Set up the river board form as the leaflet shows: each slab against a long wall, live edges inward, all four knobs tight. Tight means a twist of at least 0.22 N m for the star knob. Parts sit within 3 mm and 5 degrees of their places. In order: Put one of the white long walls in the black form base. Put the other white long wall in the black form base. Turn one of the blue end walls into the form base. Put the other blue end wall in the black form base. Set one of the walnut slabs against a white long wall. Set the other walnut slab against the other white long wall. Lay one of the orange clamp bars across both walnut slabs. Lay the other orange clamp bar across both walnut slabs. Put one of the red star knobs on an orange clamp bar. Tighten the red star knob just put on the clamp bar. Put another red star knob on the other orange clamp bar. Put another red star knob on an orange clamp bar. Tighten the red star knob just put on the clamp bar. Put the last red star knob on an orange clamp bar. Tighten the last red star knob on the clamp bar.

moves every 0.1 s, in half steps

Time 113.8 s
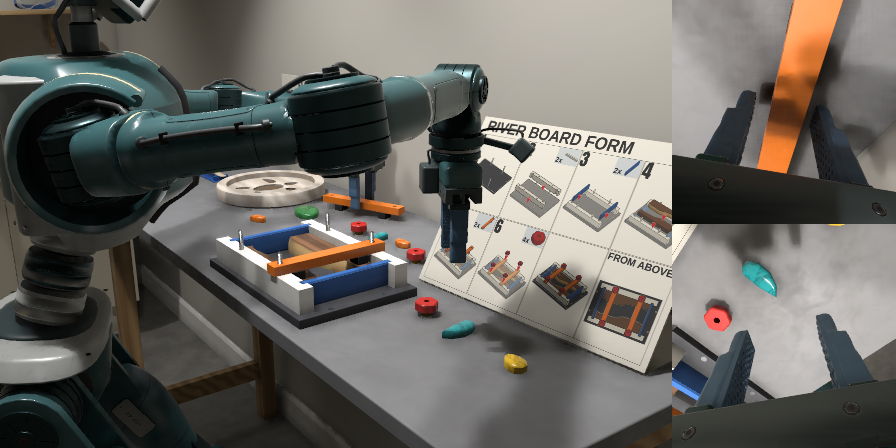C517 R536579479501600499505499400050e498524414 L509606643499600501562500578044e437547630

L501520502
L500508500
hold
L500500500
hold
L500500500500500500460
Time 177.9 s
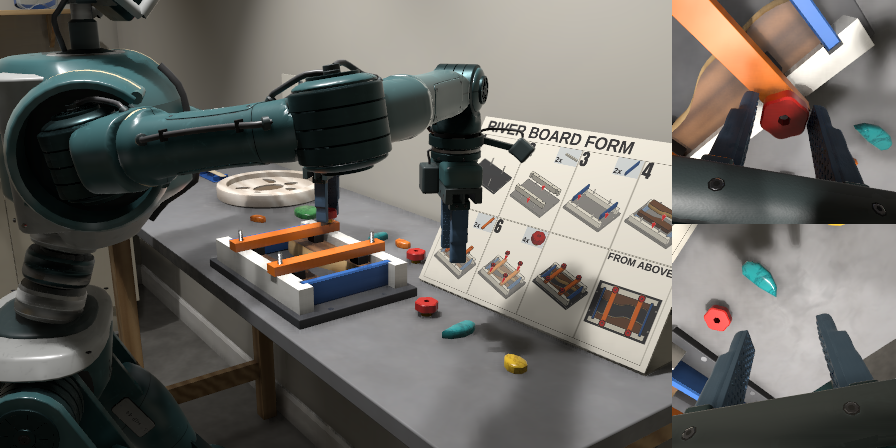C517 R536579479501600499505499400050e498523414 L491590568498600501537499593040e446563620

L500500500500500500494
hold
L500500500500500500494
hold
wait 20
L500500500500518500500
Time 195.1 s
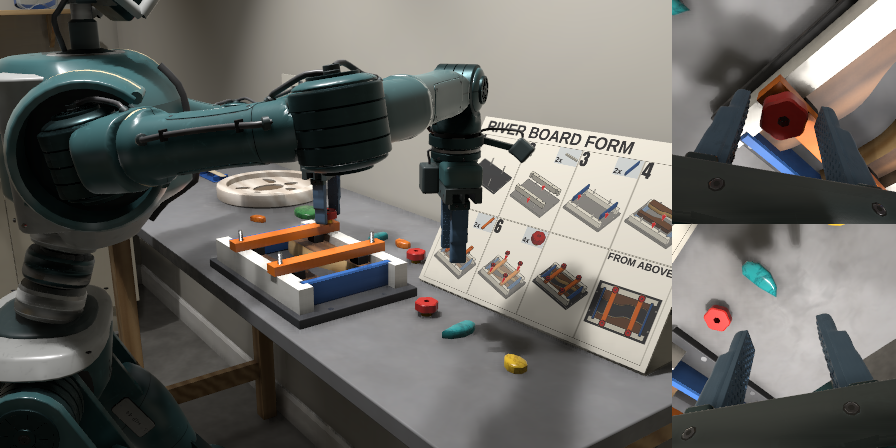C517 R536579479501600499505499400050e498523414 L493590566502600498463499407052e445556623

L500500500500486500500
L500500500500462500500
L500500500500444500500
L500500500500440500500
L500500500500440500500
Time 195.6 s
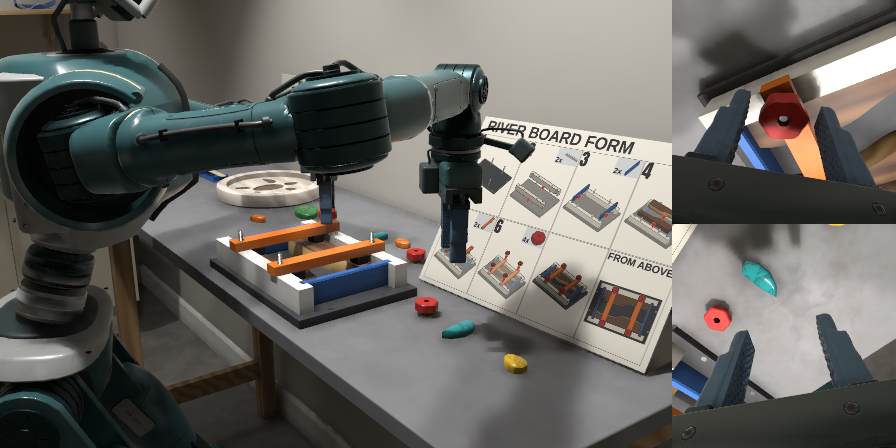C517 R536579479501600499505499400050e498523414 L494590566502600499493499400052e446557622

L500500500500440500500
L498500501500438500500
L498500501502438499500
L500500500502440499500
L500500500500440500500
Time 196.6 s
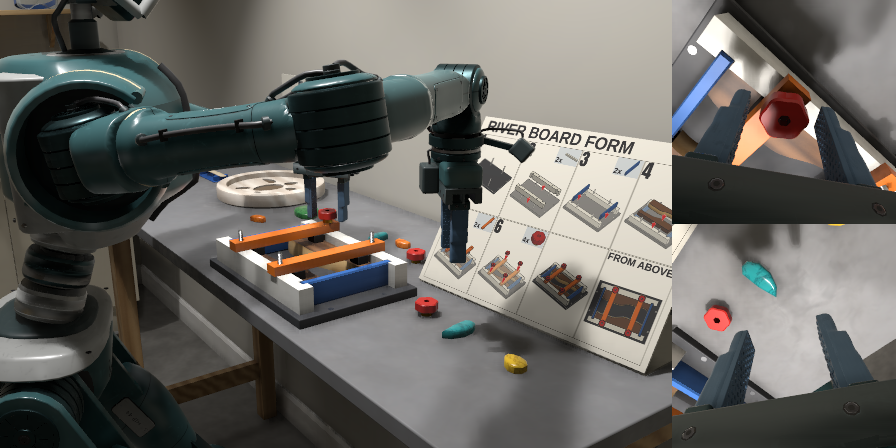C517 R536579479501600499505499400050e498523414 L493590568502600502589500454052e446560621

L500500500500440500500
L499500498500438500500
L500500500500438500500
L500500500500440500500
L499500498500440500500
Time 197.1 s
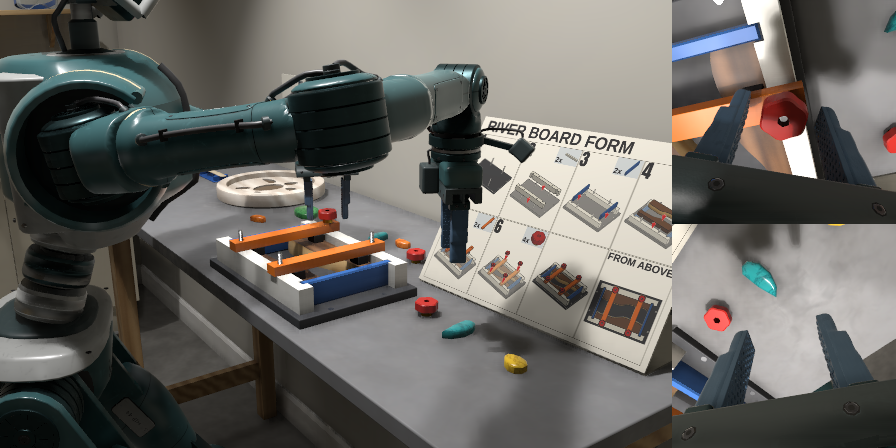C517 R536579479501600499505499400050e498523414 L492590569500600503599500510052e446562620

L499500498500440500500
L500500500502440499500
L501500502502440499500
L500500500500440500500
L500500500500440500500
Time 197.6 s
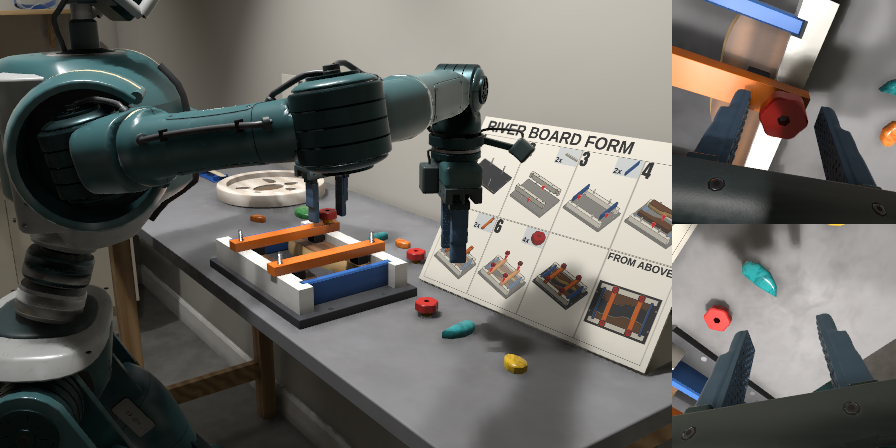C517 R536579479501600499505499400050e498523414 L491590569499600503574499567052e447564619

L500500500500438500500
L500500500500438500500
L500500500500454500500
L500500500500478500500
hold
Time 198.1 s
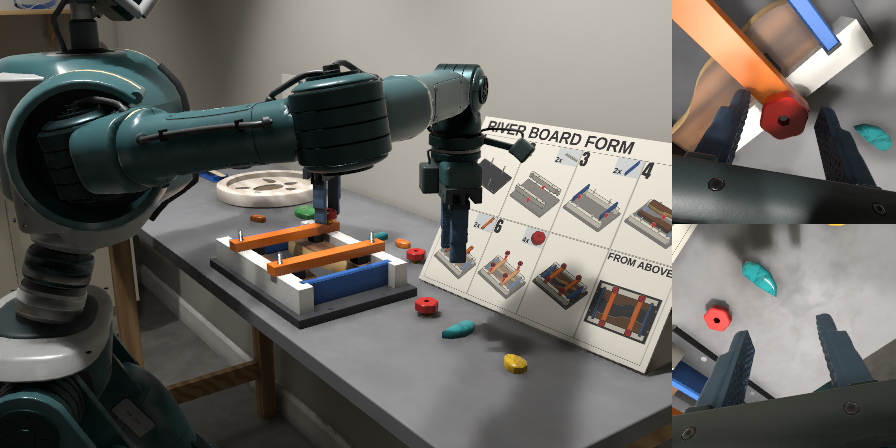C517 R536579479501600499505499400050e498523414 L491590568497600502538499593052e447566618

hold
hold
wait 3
L500500500500500500494
hold
hold
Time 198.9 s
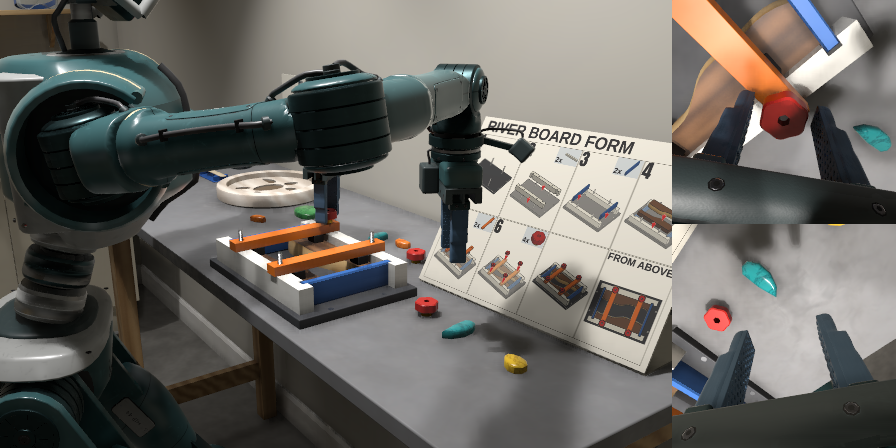C517 R536579479501600499505499400050e498523414 L491590568497600502537499593046e447566618

L500500500500500500494
hold
L500500500500500500494
hold
L500500500500500500494
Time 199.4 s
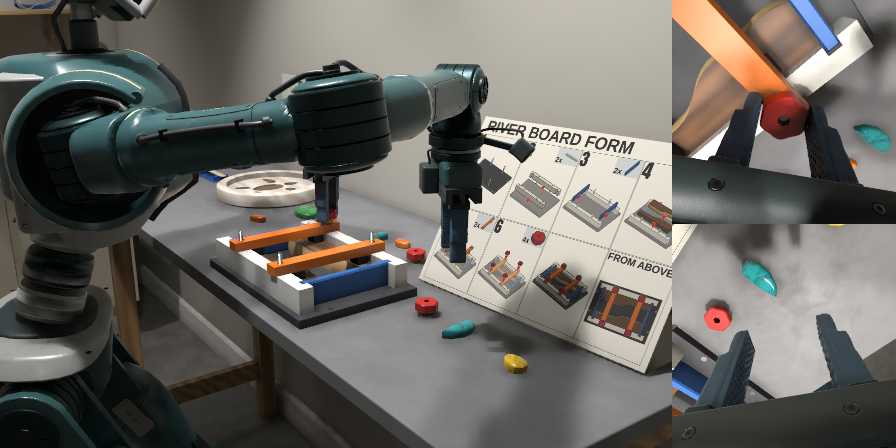C517 R536579479501600499505499400050e498523414 L491590568497600502537499593035e447566618

hold
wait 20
L500500500500518500500
L500500500500550500500
L500500500500572500500
L500500500500578500500
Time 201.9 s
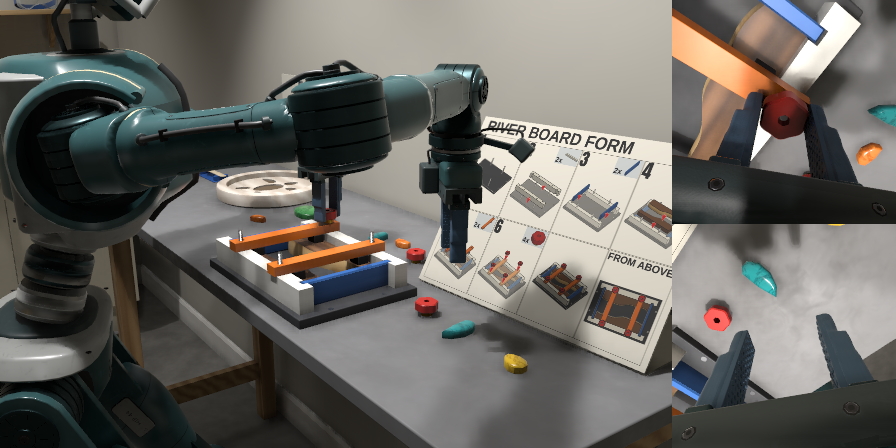C517 R536579479501600499505499400050e498523414 L491590568498600503559499581034e447565619

L500500500500578500500
L500500500498578501500
L500500500498578501500
L500500500501578502500
L500500500501578502500
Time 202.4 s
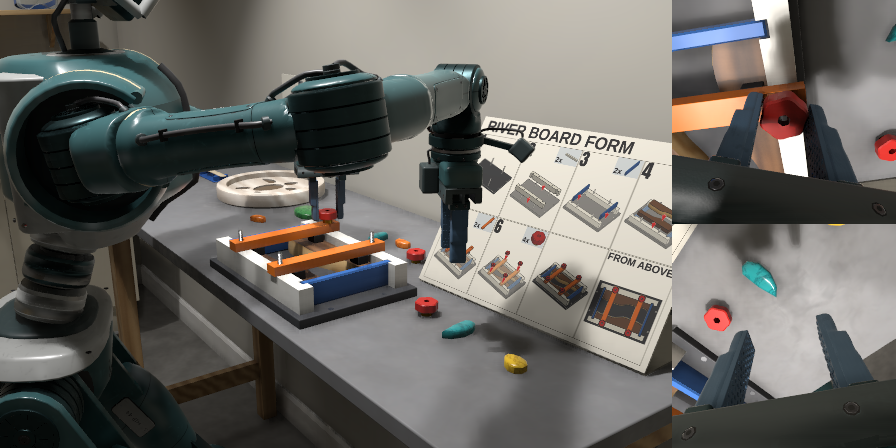C517 R536579479501600499505499400050e498523414 L492590569500600503598499519034e446562620

L500500500500580500500
L500500500500580500500
L500500500501578502500
L500500500501578502500
L500500500501578502500
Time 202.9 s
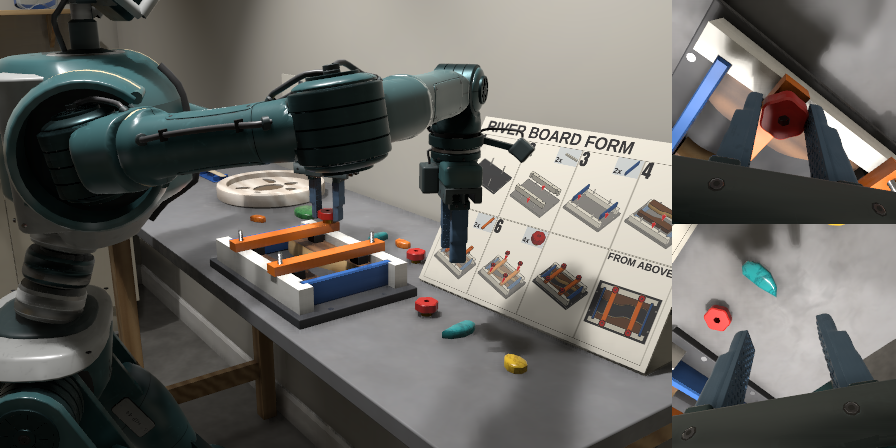C517 R536579479501600499505499400050e498523414 L493590568502600502581499441034e446560621

L500500500501578502500
L500500500501578502500
L500500500501578502500
L500500500500578500500
L500500500500578500500
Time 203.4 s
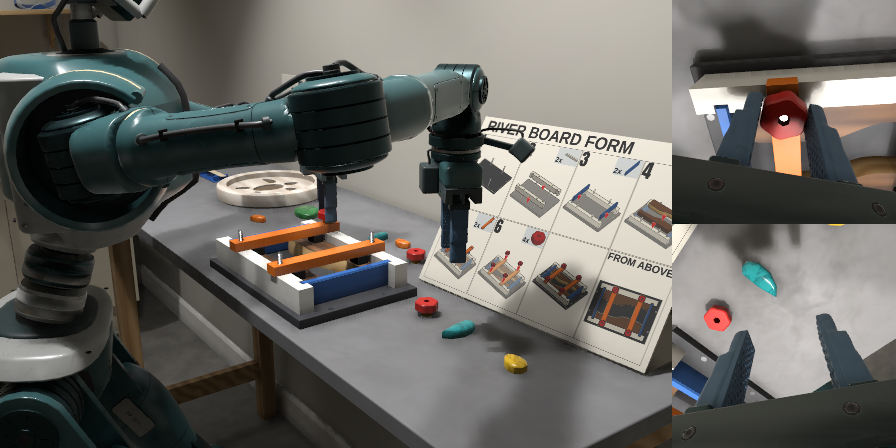C517 R536579479501600499505499400050e498523414 L494590567503600500519500402034e446558622

L500500500500580500500
L500500500500580500500
L500500500501560502500
L500500500501528502500
hold
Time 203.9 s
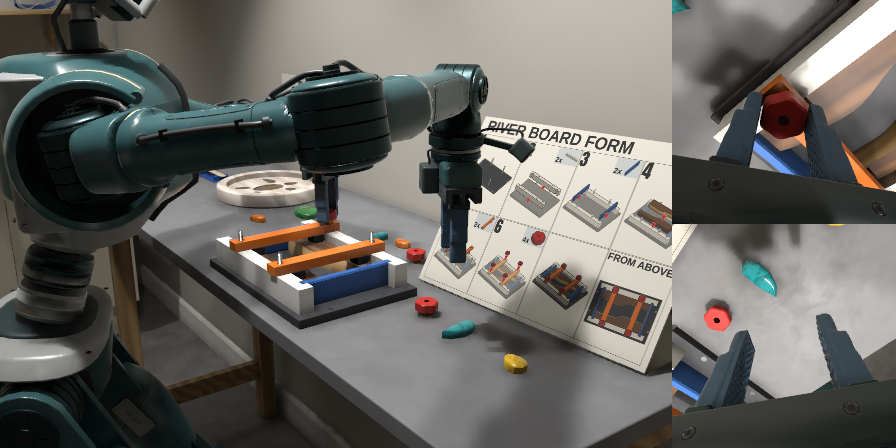C517 R536579479501600499505499400050e498523414 L493590566502600499463500407034e445557623

hold
L500500500500500500518
hold
hold
hold
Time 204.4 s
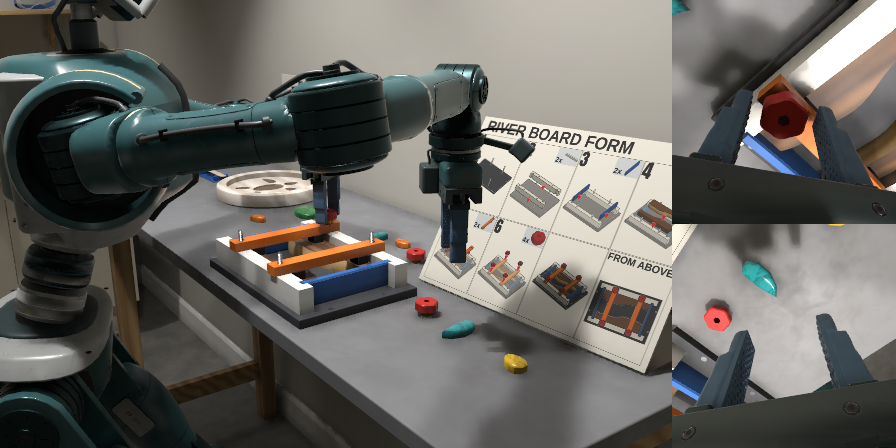C517 R536579479501600499505499400050e498523414 L493590566502600499462500407049e445557623

hold
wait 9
L500500500500500500494
hold
L500500500500500500494
hold
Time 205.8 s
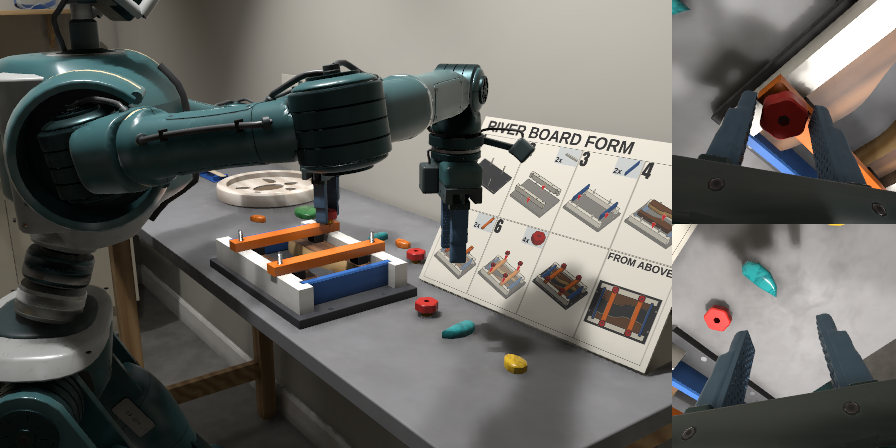C517 R536579479501600499505499400050e498523414 L493590566502600499462500407042e445557623

L500500500500500500494
hold
L500500500500500500494
hold
hold
hold
L500500500500500500494
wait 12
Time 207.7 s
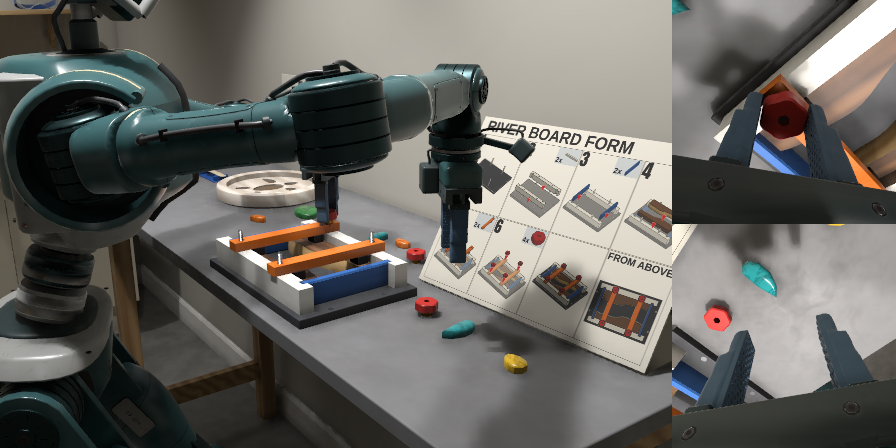C517 R536579479501600499505499400050e498523414 L493590566502600499462500407034e445557623

L500500500500500500518
hold
hold
hold
hold
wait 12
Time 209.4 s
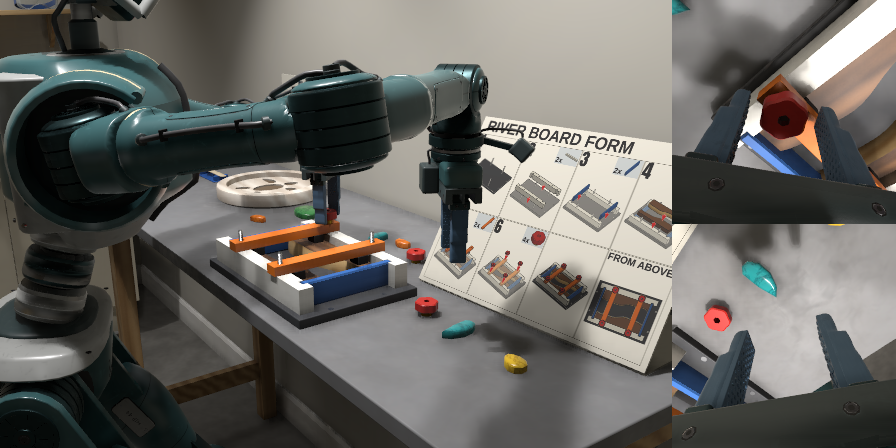C517 R536579479501600499505499400050e498523414 L493590566502600499462500407052e445557623

L500500500500486500500
L500500500500462500500
L500500500500444500500
L500500500500440500500
L500500500500440500500
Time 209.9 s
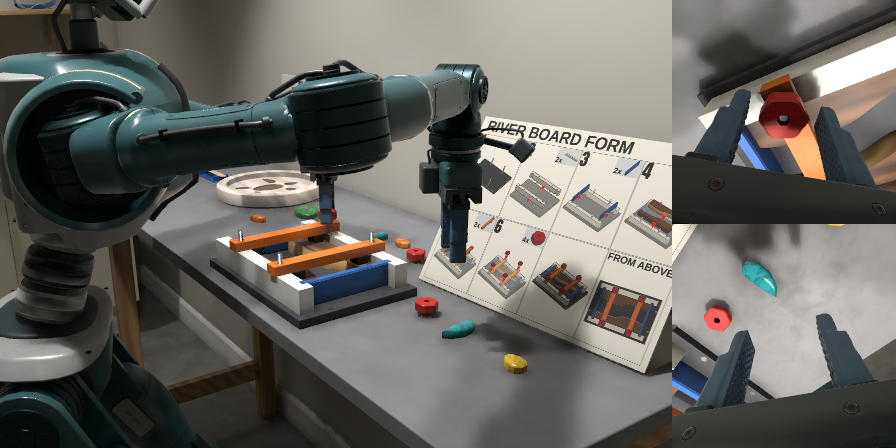C517 R536579479501600499505499400050e498523414 L493590566502600499498499400052e446558622

L500500500498440501500
L500500500498440501500
L500500500500438500500
L500500500500438500500
L500500500500440500500
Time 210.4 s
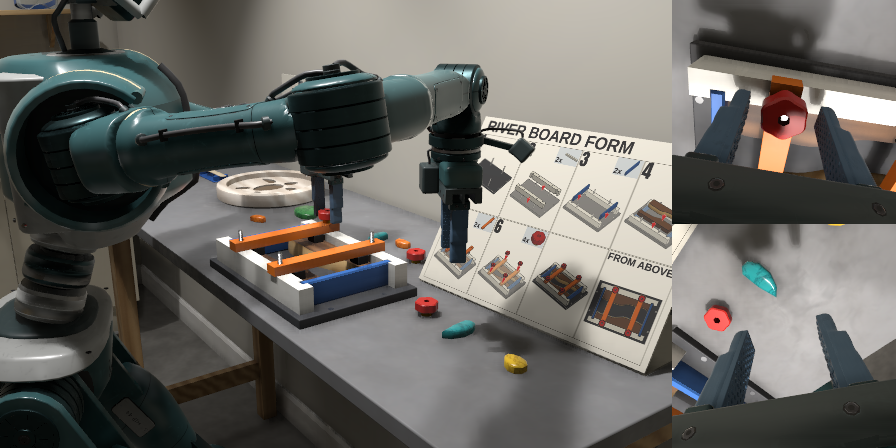C517 R536579479501600499505499400050e498523414 L494590567502600500554499416052e445559622

L500500500500440500500
L499500498500440500500
L500500500500440500500
L500500500500440500500
L500500500498440501500
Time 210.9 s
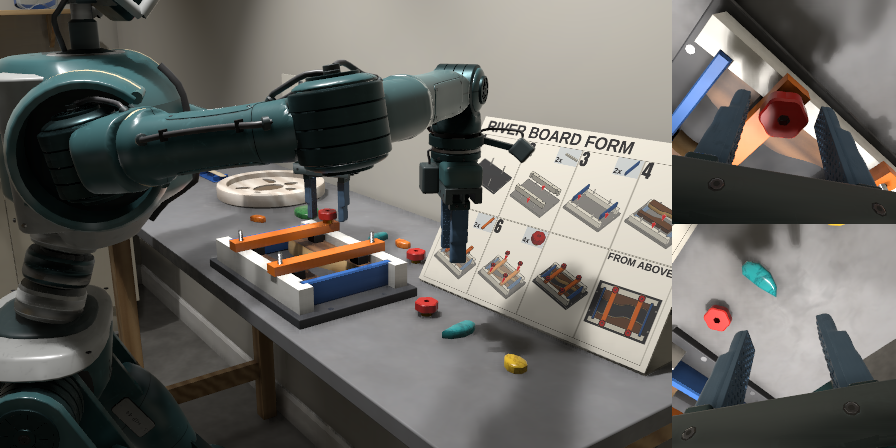C517 R536579479501600499505499400050e498523414 L493590568502600501591499459052e446561621

L502500499498440501500
L500500500500438500500
L500500500500438500500
L500500500500440500500
L500500500500440500500
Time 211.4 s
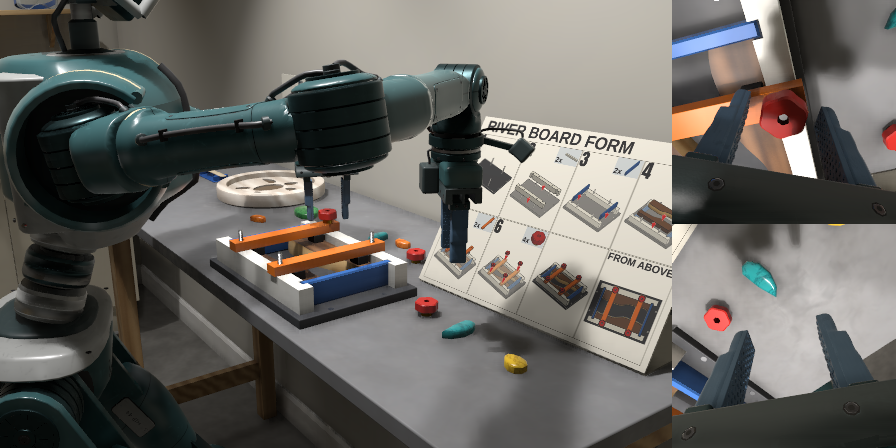C517 R536579479501600499505499400050e498523414 L492590569501600501599498516052e446563620

L500500500500440500500
L500500500498440501500
L500500500498440501500
L500500500500440500500
L500500500500440500500
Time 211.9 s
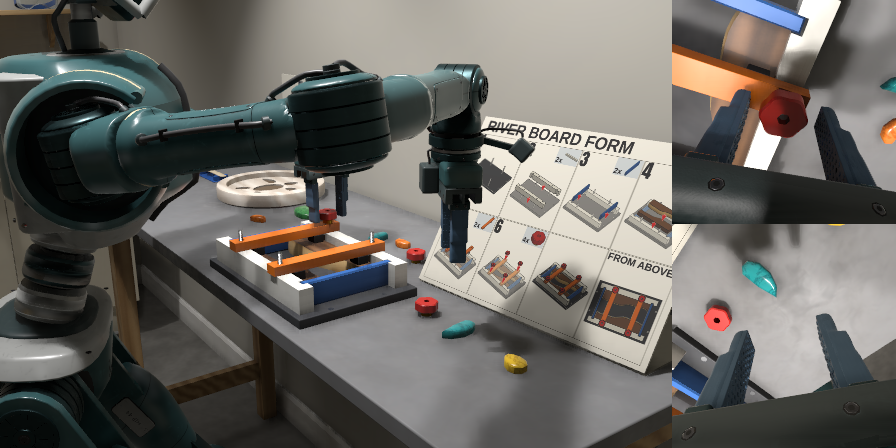C517 R536579479501600499505499400050e498523414 L491590568501600501574499567052e446565619

L500500500500440500500
L500500500500438500500
L500500500500452500500
L500500500500478500500
hold
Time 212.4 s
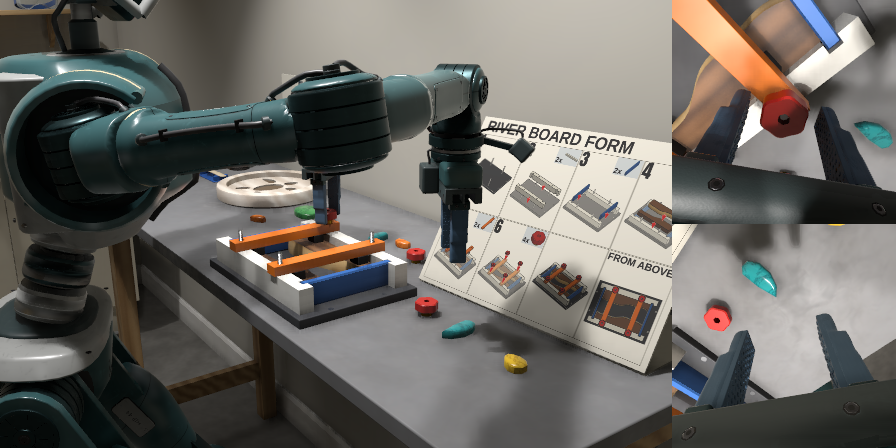C517 R536579479501600499505499400050e498523414 L491590568500600501537499593052e446567618

hold
hold
L498500499
hold
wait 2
L501500502500500500494
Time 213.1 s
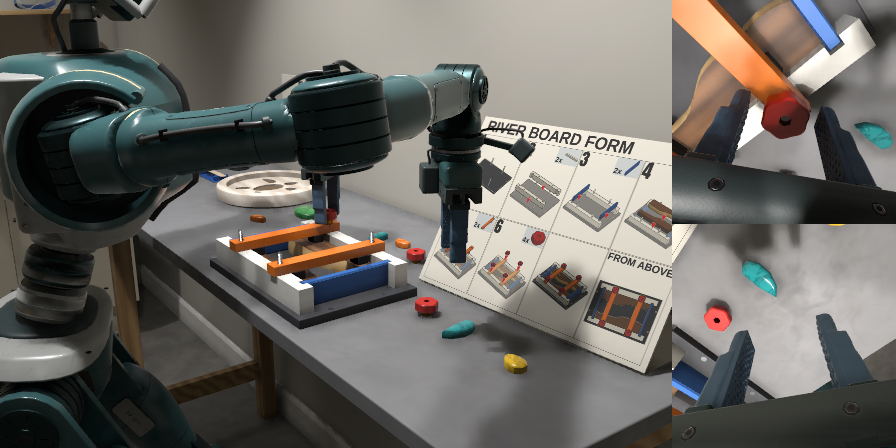C517 R536579479501600499505499400050e498523414 L490590568500600501538499593052e446567618

hold
hold
L499500498500500500494
hold
L500500500500500500494
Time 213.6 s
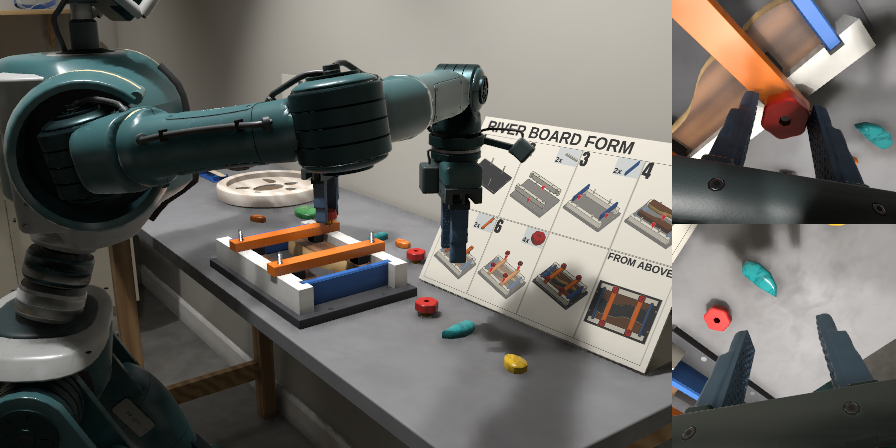C517 R536579479501600499505499400050e498523414 L490590568500600501537499593036e446567618

hold
L500500500498500501494
hold
L500500500500500500500
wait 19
L500500500500508500500
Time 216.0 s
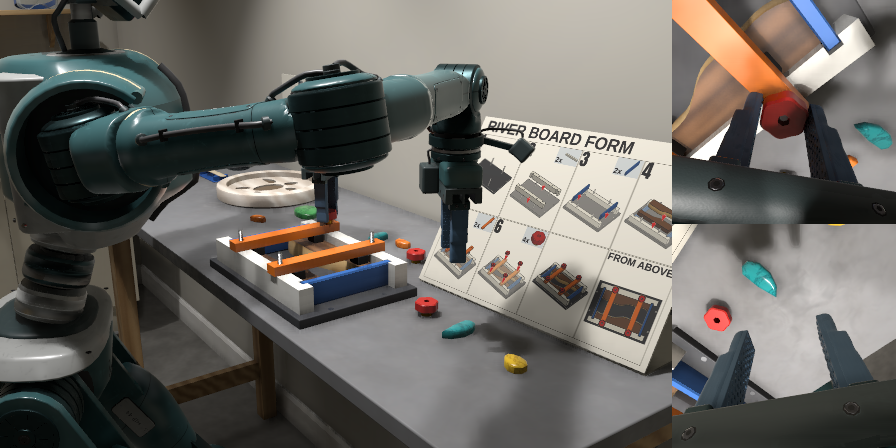C517 R536579479501600499505499400050e498523414 L491590568500600501538499592034e445567618

L500500500500520500500
L500500500500528500500
L500500500500530500500
L500500500502530499500
L500500500502530499500
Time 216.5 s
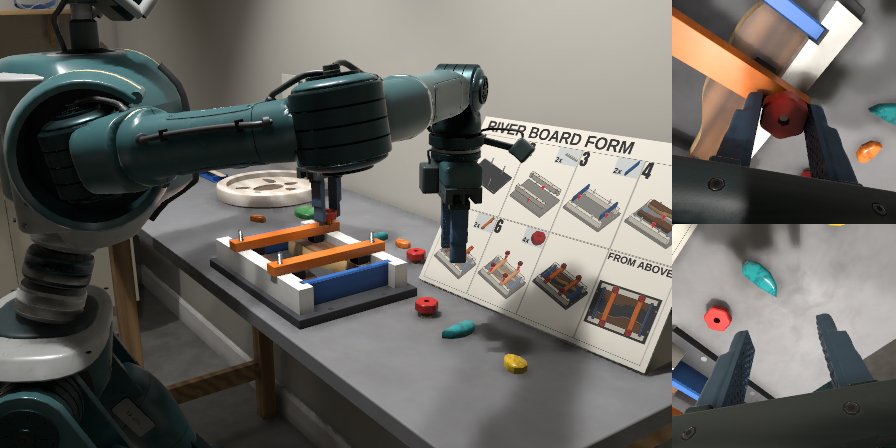C517 R536579479501600499505499400050e498523414 L491590568500600501561499579034e445566619

L500500500500530500500
L500500500500530500500
L500500500502530499500
L500500500502530499500
L500500500500530500500
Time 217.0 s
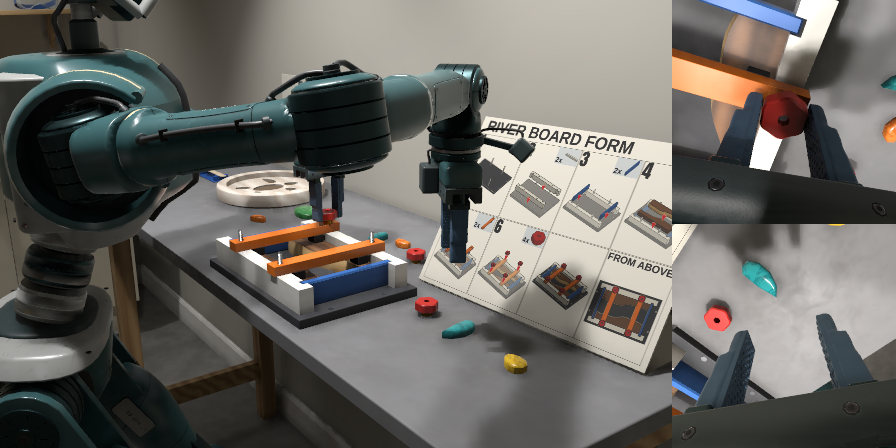C517 R536579479501600499505499400050e498523414 L491590569501600501581499559034e445565619

L500500500500530500500
L500500500502530499500
L502500499502530499500
L502500499500532500500
L500500500499530498500
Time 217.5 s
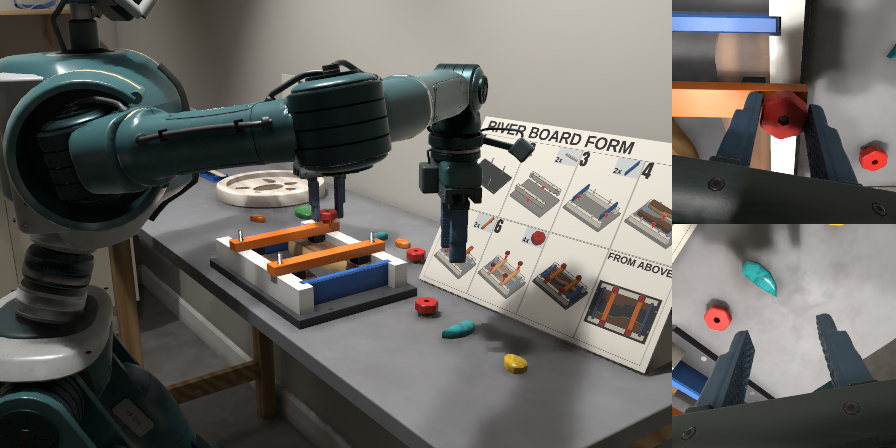C517 R536578479501600499505499400050e498523414 L492590569501600502595499532034e446564620

L500500500499530498500
L500500500500530500500
L500500500500524500500
hold
hold
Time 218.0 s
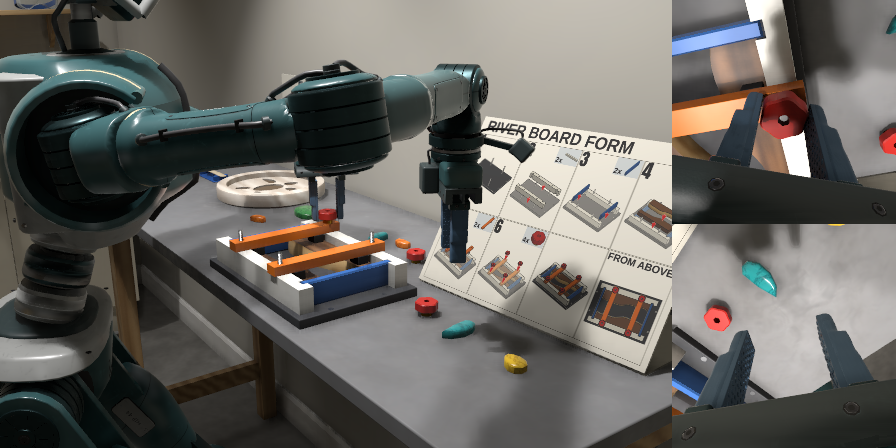C517 R536579479501600499505499400050e498523414 L492590569501600501599499514034e445563620

hold
L500500500502518499500
L500500500502546499500
L500500500500566500500
L500500500500574500500
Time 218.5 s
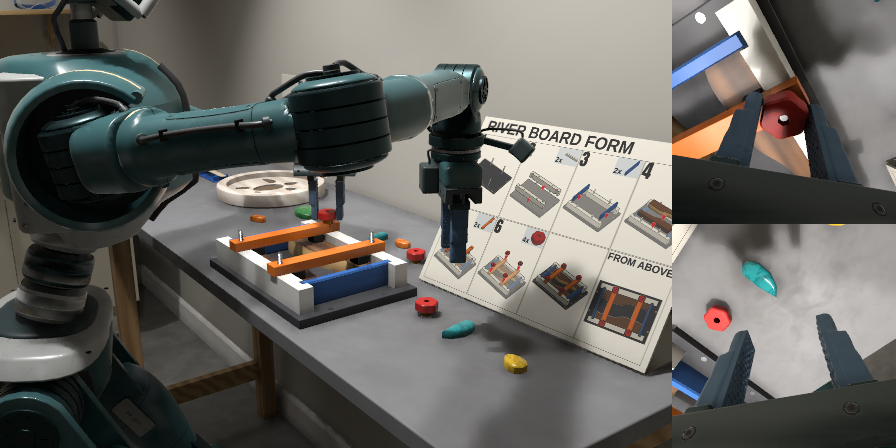C517 R536579479501600499505499400050e498523414 L493590568502600501598498478035e445562621

L500500500500574500500
L500500500500574500500
L502500499501574498504
L500500500501576498500
L499500498499576498504
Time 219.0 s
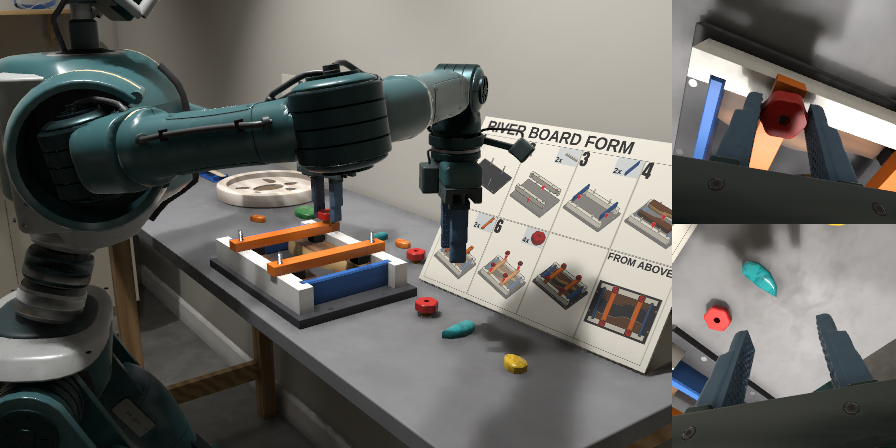C517 R536579479501600499505499400050e498523414 L493590567503600500561499420035e446560621

L500500500500564500500
L500500500500544500500
L500500500500530500504
L500500500500528500500
L500500500500526500500
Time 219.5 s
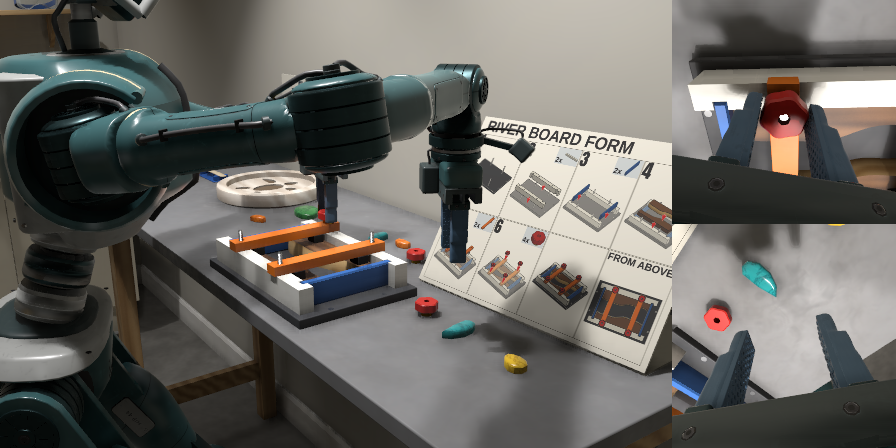C517 R536579479501600499505499400050e498523414 L493590567502600500529499404035e445559622

L500500500500526500504
L500500500500526500500
L500500500500526500500
L500500500500526500500
L500500500500490500500
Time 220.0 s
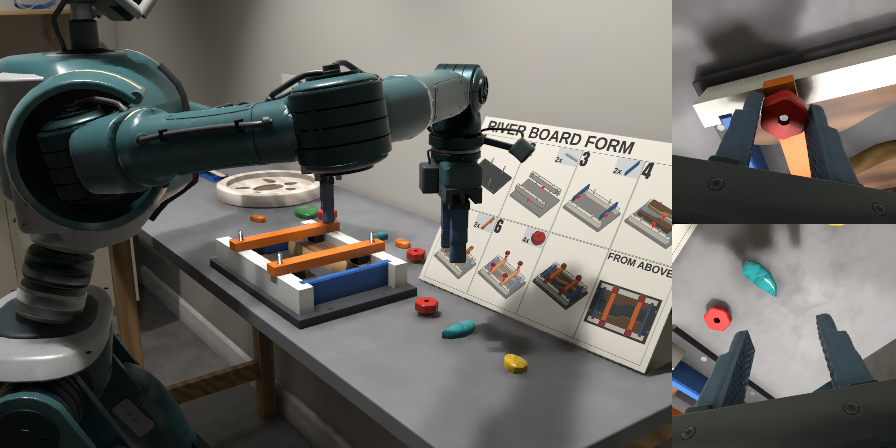C517 R536579479501600499505499400050e498523414 L493590566502600499509499400035e445558622

hold
hold
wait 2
L500500500500500500518
hold
hold
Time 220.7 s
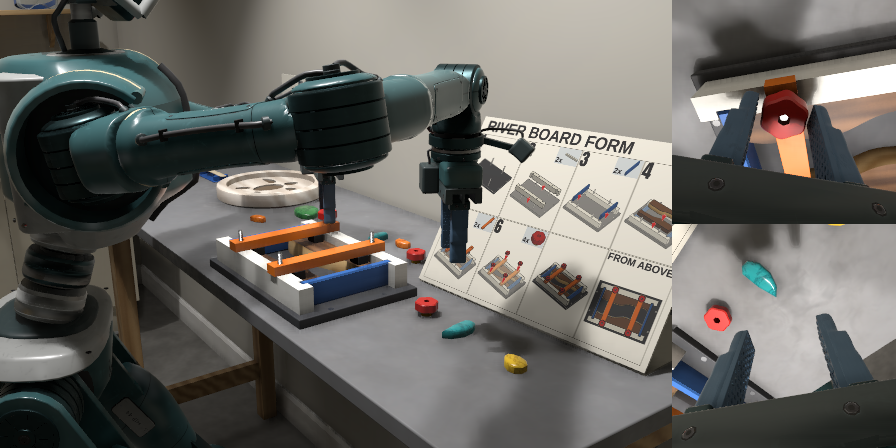C517 R536579479501600499505499400050e498523414 L493590567502600500516499401045e445559622

hold
hold
hold
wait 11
L500500500500488500500
L500500500500468500500
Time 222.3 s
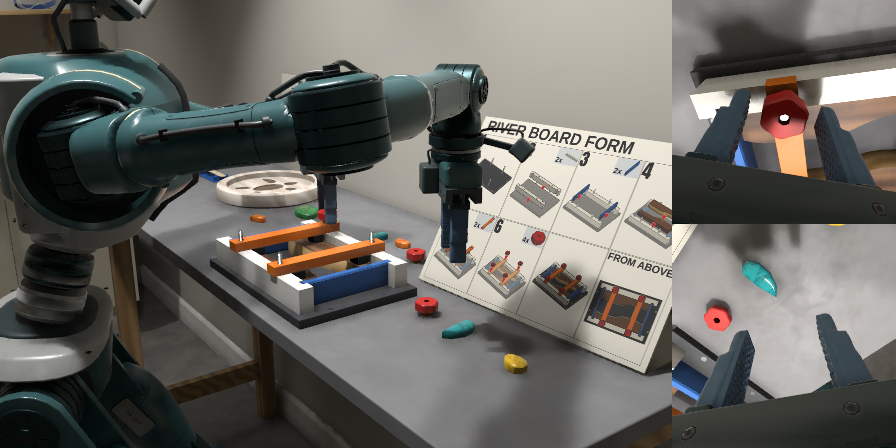C517 R536579479501600499505499400050e498523414 L493590567502600500520499402052e445559622

L500500500500454500500
L500500500500450500500
L500500500500450500500
L500500500498450501500
L500500500498450501500
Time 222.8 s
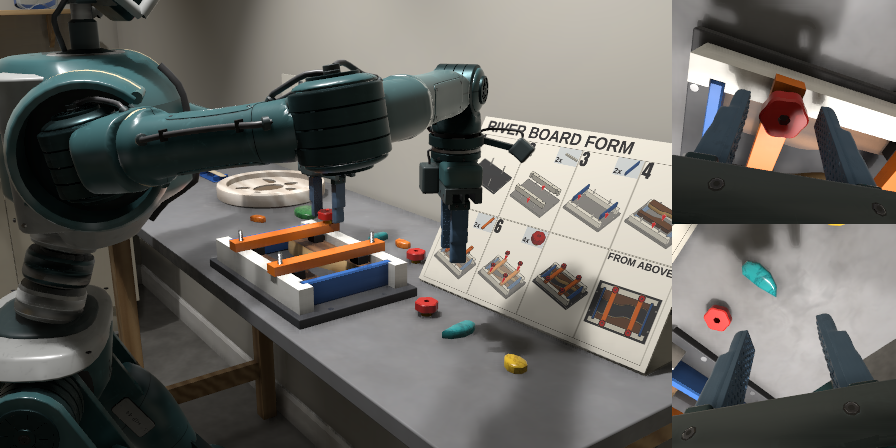C517 R536579479501600499505499400050e498523414 L493590567502600500561499421052e445560621

L500500500500450500500
L500500500500450500500
L500500500500462500500
L500500500500482500500
hold
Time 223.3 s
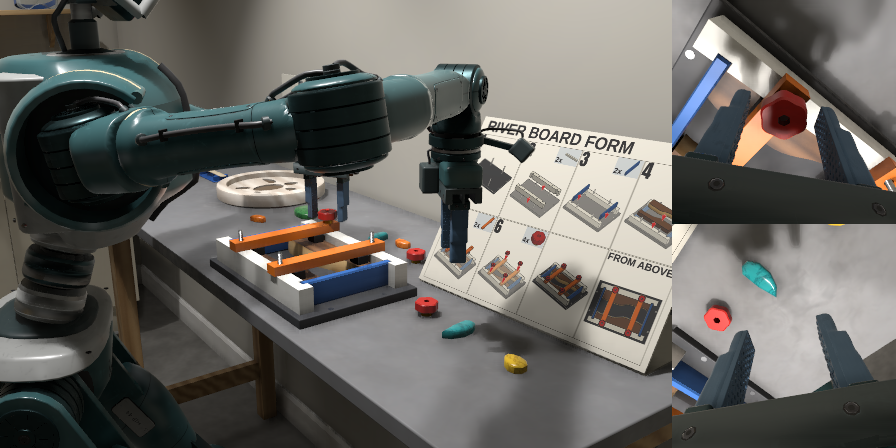C517 R536579479501600499505499400050e498523414 L493590568502600501586498449052e445561621

hold
L498500501500500500500
hold
L500500500
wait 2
L500500500500500500460
L500500500500500500460
L500500500500500500460
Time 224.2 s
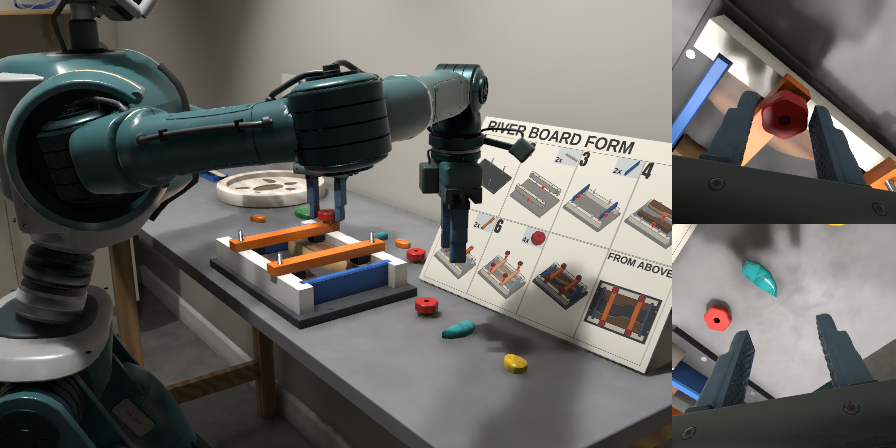C517 R536579479501600499505499400050e498523414 L493590568502600501586498449043e445561621

L500500500500500500462
hold
hold
hold
hold
hold
hold
hold
hold
hold
L500500500
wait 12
L500500500500504500500
L500500500500514500500
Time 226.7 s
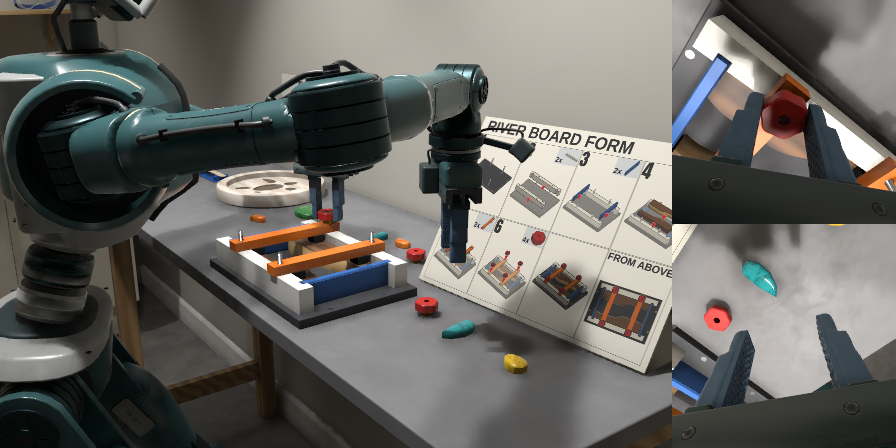C517 R536579479501600499505499400050e498523414 L493590568502600501585498448033e445561621

L500500500500522500500
L500500500500496500500
hold
hold
hold
hold
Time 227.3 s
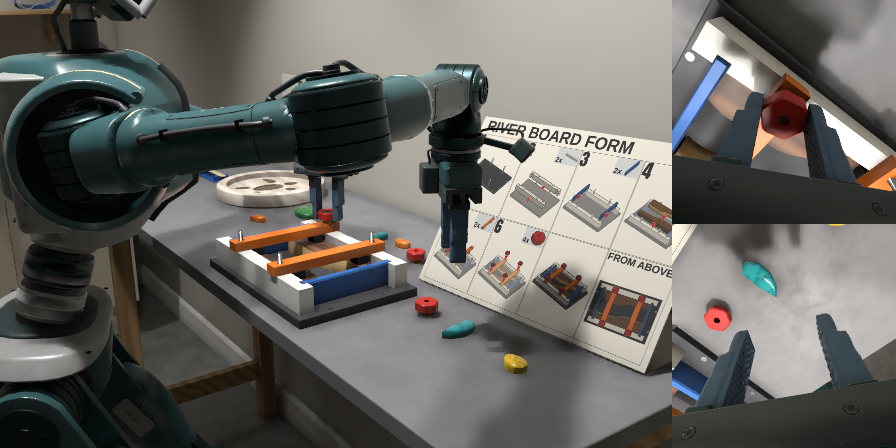C517 R536579479501600499505499400050e498523414 L493590568502600501584499447033e445561621

L500500500500496500519
hold
hold
hold
hold
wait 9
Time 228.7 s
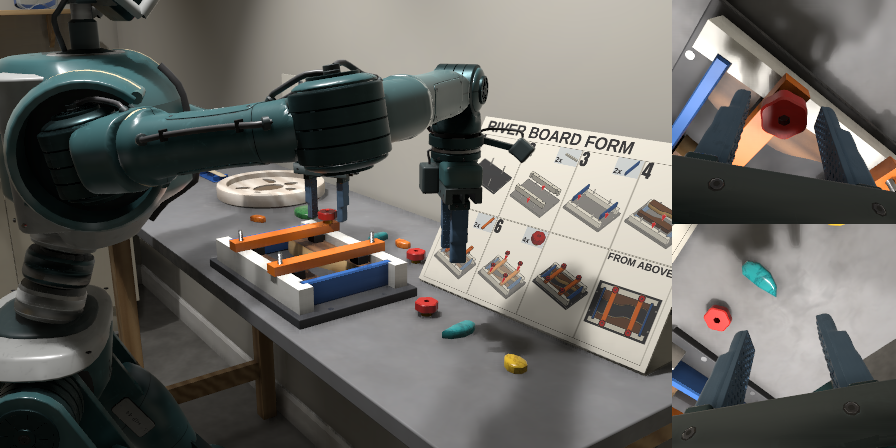C517 R536579479501600499505499400050e498523414 L493590568502600501585499448052e445561621

L500492500
L500484500e503482505
L498470501e506466509
L497460505e503456512
L489458520500498500500e487448522
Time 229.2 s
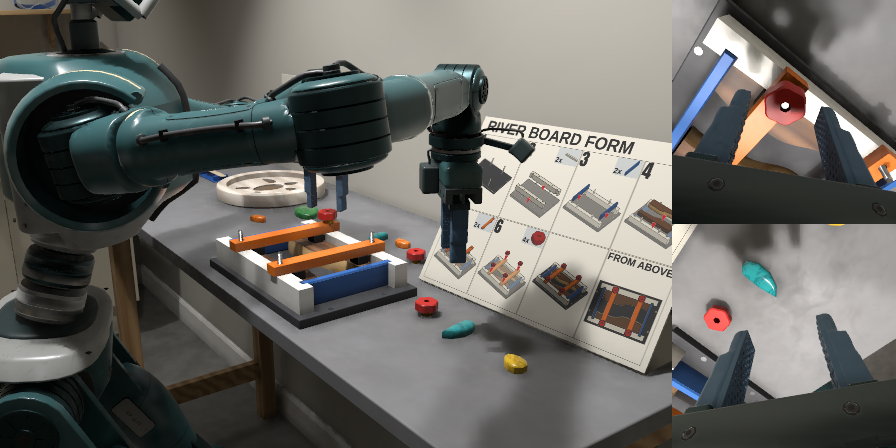C517 R536579479500600499505499400050e498523414 L493585568502600501585498448052e446555623

L475466538500492500500e462444535
L461480556500484500500e433446545
L451492571500478500500
L446498578498474501500
L444500579499470502500
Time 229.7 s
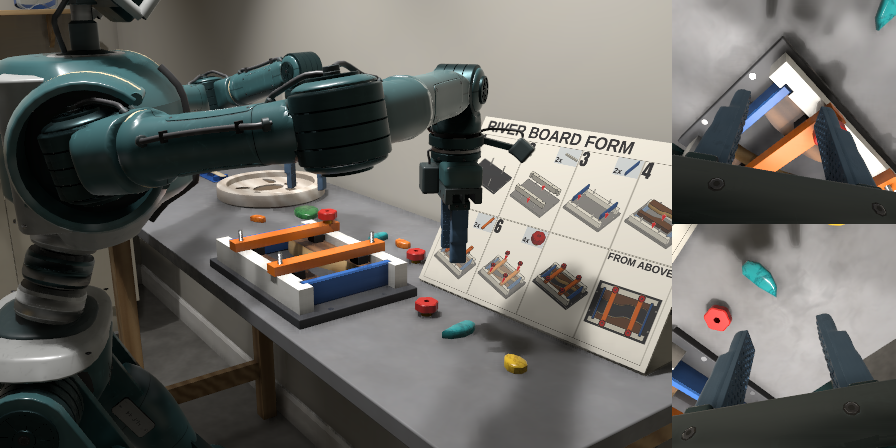C517 R536579479500600499505499400050e498523414 L483579582502600501592498460052e427543634

L445498581501468502500
L445498581500466500503
L443500579500466500500
L442502576501468502497
L439502572501468502500
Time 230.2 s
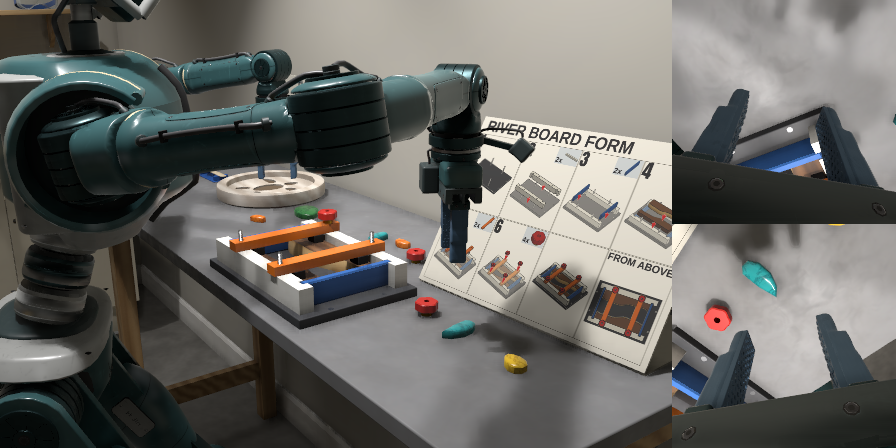C517 R536578479500600499505499400050e498523414 L466579607502600501600499493050e397536636

L436502571500466500500
L434500569502466499500
R500500500500500500503 L432502570501466502500e415472467
R499502504 L429504567501468502500
R499506511500500500497 L425506561500468500497
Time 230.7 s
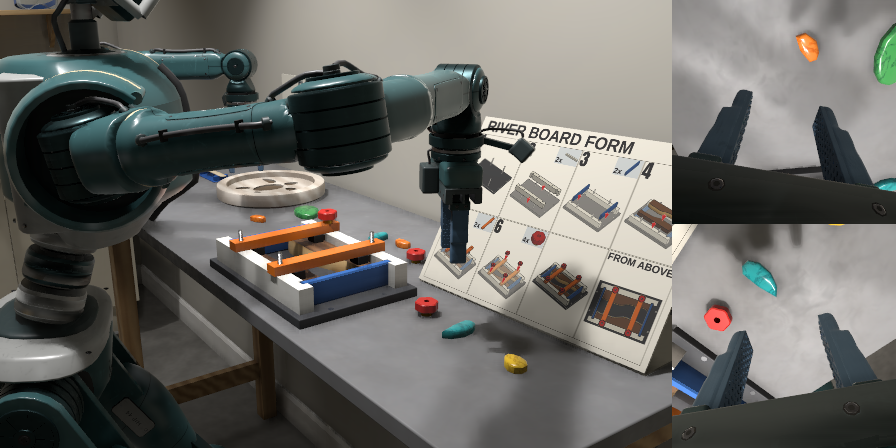C517 R536579479500600499505499400053e498523414 L447580626501600501597499525049e371526628

R494508518 L418506557500466500500
R493510527 L416508558500466500500
R492514533 L415510554501468502500e442488451
R493516535500498500500 L416512551501468502500
R491518536 L416510549500466500500
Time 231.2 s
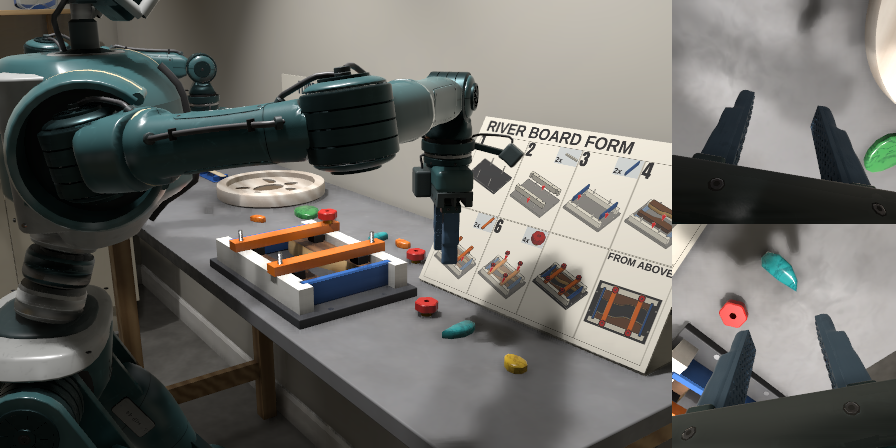C517 R534582486500600499506499400049e501524419 L423582642500600501584499554046e353521614

R491518536 L414508550500466500500
R493516535500500500503 L418508551501468502500
R493516535 L418508551501468502500
R492520533500500500496 L416508549501466502500e476504471
R492524531 L415510547502468499500
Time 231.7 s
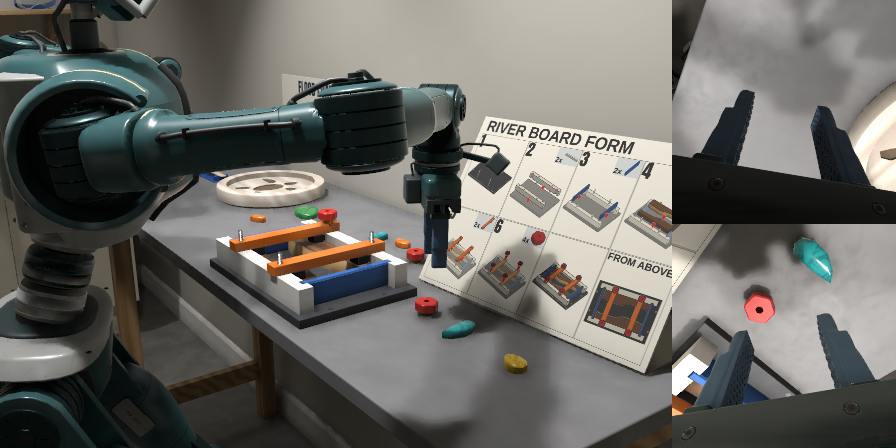C517 R532587496500600499506499400048e503526427 L400584655499600501562500578046e345520604

R493528529 L419514546502472499500
R494532524500498500500 L427522544501476502500
R496536518 L445536535501484502500
R498538515 L463550524500490500500
R498536509 L480552511500494500500
